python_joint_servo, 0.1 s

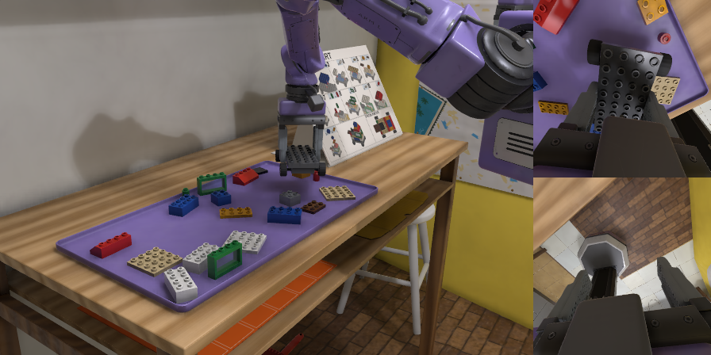R joints 161 56 43 116 -16 -112 82, 401 -257 303, 0 0 -100, 0 -100 0, 94. L joints 135 39 28 105 -42 -68 31, 497 265 90, 0 1 -100, -43 -90 -1, 63. Torso joints 705. Camera -408 861 424, 82 -47 -34, -49 -87 0
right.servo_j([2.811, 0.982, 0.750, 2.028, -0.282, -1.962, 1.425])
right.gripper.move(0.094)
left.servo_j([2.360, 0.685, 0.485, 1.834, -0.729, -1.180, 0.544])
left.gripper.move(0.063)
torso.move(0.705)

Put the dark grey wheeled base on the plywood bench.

right.servo_j([2.811, 0.984, 0.750, 2.029, -0.283, -1.961, 1.425])
left.servo_j([2.234, 0.527, 0.635, 1.758, -0.704, -1.167, 0.469])
left.gripper.move(0.053)
